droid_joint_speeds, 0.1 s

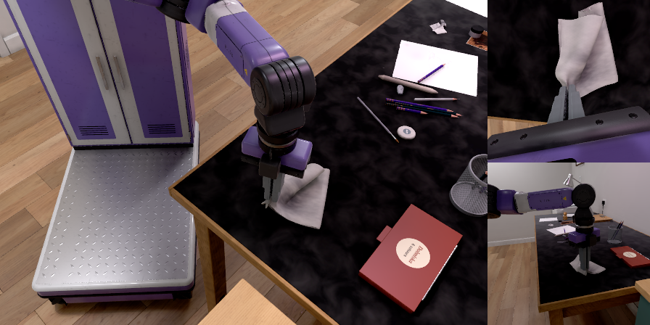R joints 58 -63 -89 102 -62 -94 45, 466 466 799, 0 1 -100, 41 91 1, 3. Torso joints 407. Camera 920 382 1436, -64 4 -77, 5 100 1

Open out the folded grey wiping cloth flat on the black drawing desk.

[-0.22, 0.13, 0.19, 0.28, 0.17, 0.02, -0.19, 0.99, 0.000]
